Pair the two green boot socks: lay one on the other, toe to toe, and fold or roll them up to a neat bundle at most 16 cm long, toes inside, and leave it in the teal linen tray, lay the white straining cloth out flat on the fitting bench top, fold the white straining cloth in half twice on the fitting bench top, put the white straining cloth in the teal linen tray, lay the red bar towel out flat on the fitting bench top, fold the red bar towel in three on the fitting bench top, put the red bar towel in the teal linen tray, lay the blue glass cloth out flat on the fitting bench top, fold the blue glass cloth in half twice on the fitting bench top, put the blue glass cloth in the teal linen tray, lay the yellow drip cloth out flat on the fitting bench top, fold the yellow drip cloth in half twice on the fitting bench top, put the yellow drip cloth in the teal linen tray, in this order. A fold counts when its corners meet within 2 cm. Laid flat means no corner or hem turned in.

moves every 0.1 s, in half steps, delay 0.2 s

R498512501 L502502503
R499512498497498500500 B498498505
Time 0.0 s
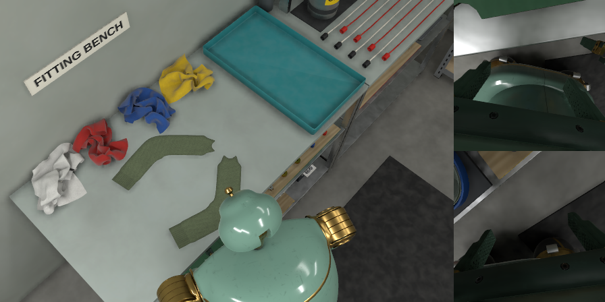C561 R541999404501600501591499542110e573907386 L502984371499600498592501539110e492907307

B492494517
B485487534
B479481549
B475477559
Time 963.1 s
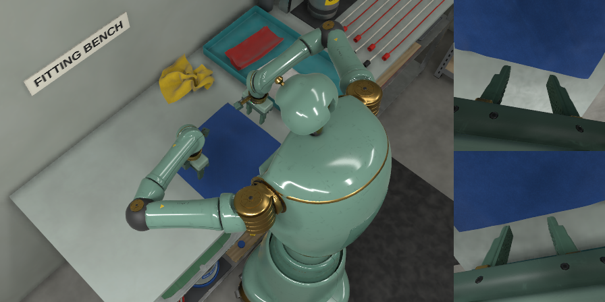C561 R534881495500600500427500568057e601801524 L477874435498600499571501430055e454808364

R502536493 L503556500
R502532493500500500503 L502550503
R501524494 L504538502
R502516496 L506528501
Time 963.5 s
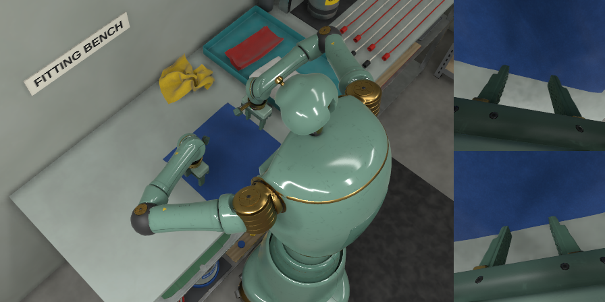C561 R534888494500600500427500568060e599806523 L477887436497600500571502430059e456816364

R505508496 L506514498500498500500
R505504496 L504504499
hold
hold
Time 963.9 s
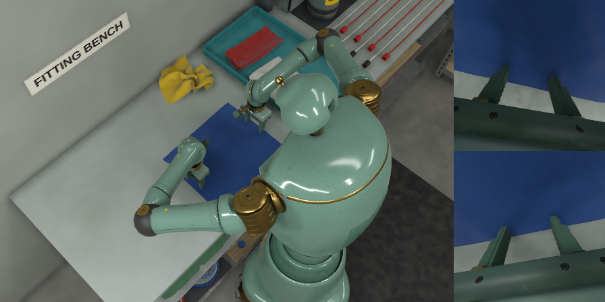C561 R533891494500600500427500568060e599808522 L477892436498600500572502430059e458820364

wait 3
L503500498
hold
hold
R506504498502498499500 L502502496
R506508498 L501506494
R506512498 L502508493
R504514499 L502512493498502501500
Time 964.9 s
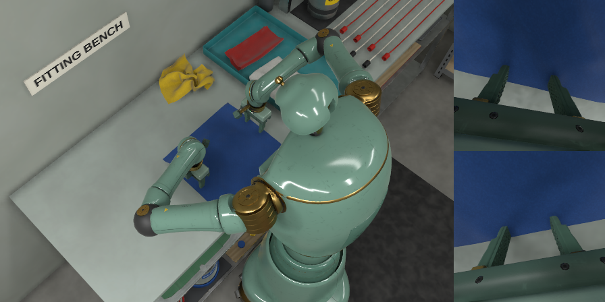C561 R533891494500600500427500568060e599808522 L477891436498600500572502430059e458819364

R503514500 L502512493
R503512500502500499500 L502510493
R505500496500500500500 L503498498
R505500496500500500500
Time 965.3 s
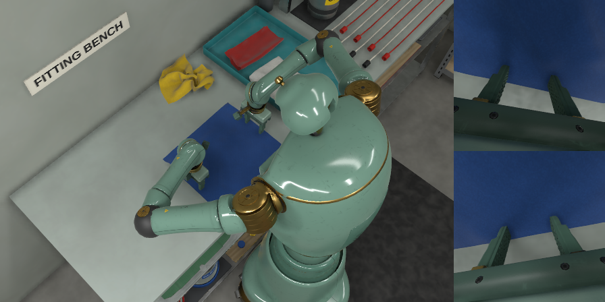C561 R533894494500600500426500568060e598810522 L477893435498600500571501430059e458820364

hold
hold
hold
L504502499
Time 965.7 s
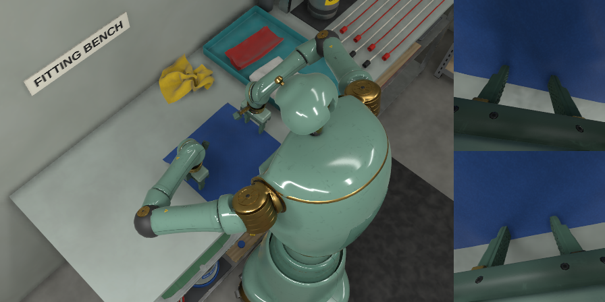C561 R533893494500600500426500568060e599810522 L477893435498600500571501430059e458820364

R506502498502500499500
R506504498 L503504498
R505506496 L503506498
R505508496 L503506498
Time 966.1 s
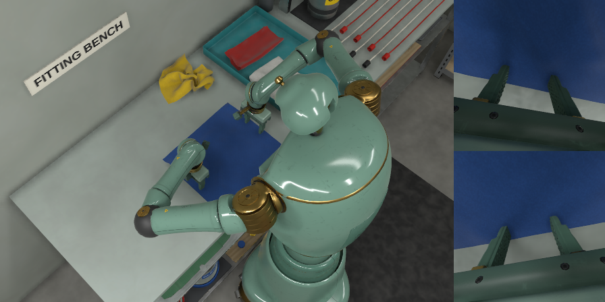C561 R533893494500600500427500568060e599810522 L477893435498600500571501430059e458820364

L503508498
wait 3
L503506498
hold
R505508496500500497497 L503506498500500500497
hold
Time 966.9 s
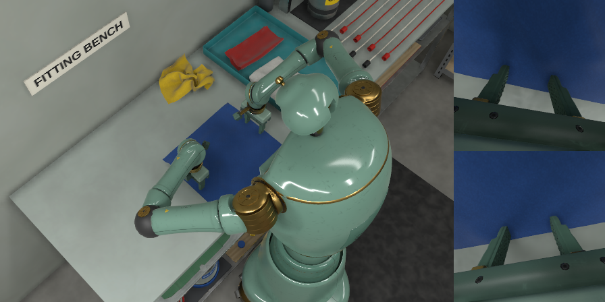C561 R533894494500600501426500568060e598810522 L477894435498600500571502430059e458821364

R504506499500500500497 L503506498500500500497
hold
R506508498
L503508498
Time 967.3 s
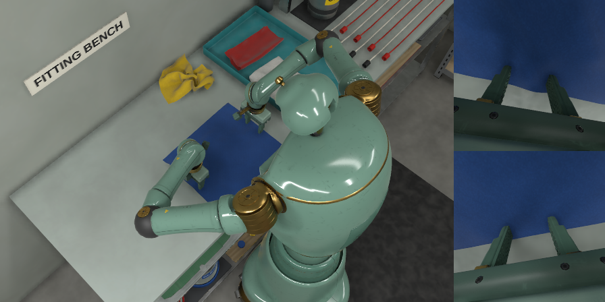C561 R533894494500600501427500568054e598810522 L477894435498600500571502430054e458821364

R506508498500498497497 L503508498498500501497
hold
R506508498502500499497 L503506498498500501497
hold
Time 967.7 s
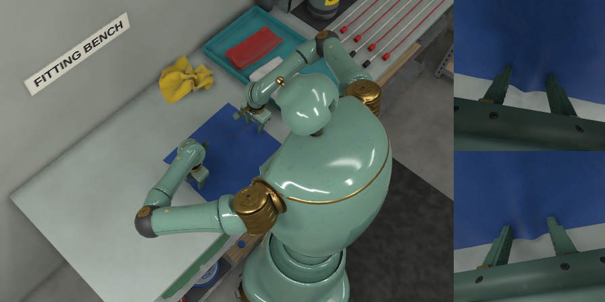C561 R533894494501600501426500567051e598810522 L477894435498600500571502430051e458821364

hold
hold
R503506498499500498497 L503506498500500500497
hold
R504508499500500500497 L502508496500500500497
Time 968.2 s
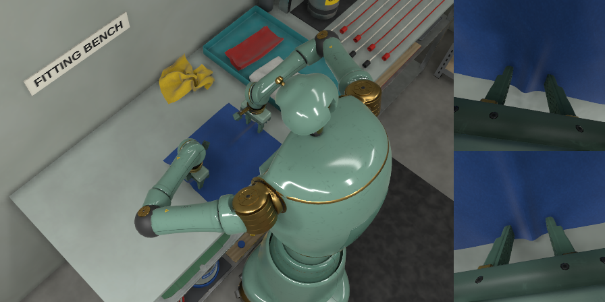C561 R533894494500600501426500568049e598810522 L477894435497600500571502430048e458821364

R506508498
hold
L503506498
R506508498500500497497 L503506498498500501497
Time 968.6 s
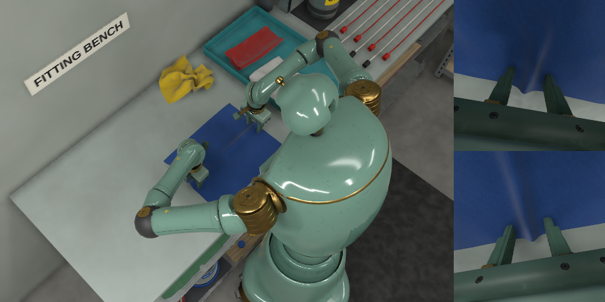C561 R533894494500600501426500568043e598810522 L477894435498600500571502430043e458821364

hold
L502508496
hold
R506508498502500499497 L502506496498500501497
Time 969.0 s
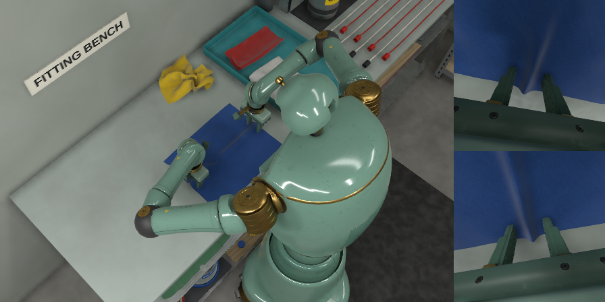C561 R533894494501600501426500568040e598810522 L477894435498600500571502430040e458821364

hold
R506508498500498500497 L503508498500500500497
hold
hold
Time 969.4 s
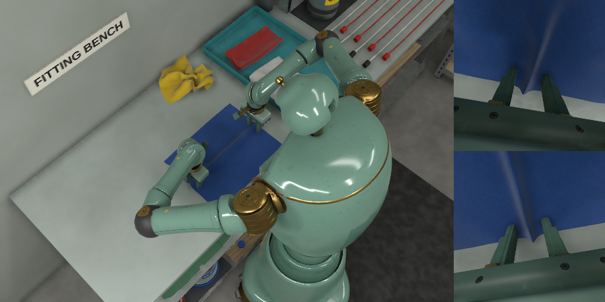C561 R533894494500600501426500568034e598810522 L477894435498600500571502430034e458820364

R504508499500500497500 L503506498
R506508498500500497497 L503506498498500501497
hold
R506508498500500500497 L503508498500500500497
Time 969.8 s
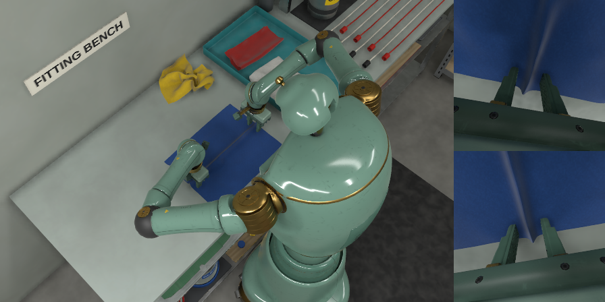C561 R533894494501600501426500567031e598810522 L477894435498600500571502430031e458821364

hold
hold
L503506498
R506508498500500497497 L503506498498500501497
hold
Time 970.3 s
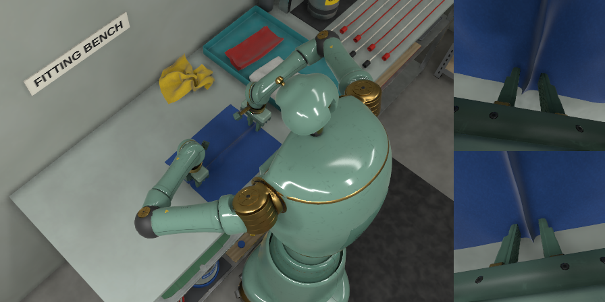C561 R533894494500600501426500567029e599810522 L477894435498600500571502430029e458821363

R506508498502500499497 L505508496498502501497
hold
L503506498500500500500
hold
